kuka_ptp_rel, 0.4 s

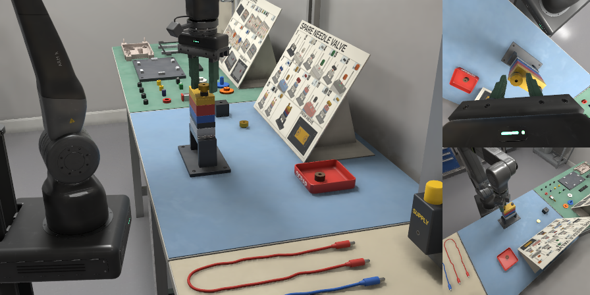R joints -23 1 94 0 85 -28, 371 64 208, 0 0 -100, -78 62 0, 41. Torso joints 380. Base. Camera 363 -1150 598, 3 91 -41, 100 -4 -1

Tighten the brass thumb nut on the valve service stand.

PTP_REL {A1 -0.06, A2 0.04, A3 0.01, A4 -0.02, A5 -0.04, A6 -0.01}
GRIP(35.3)
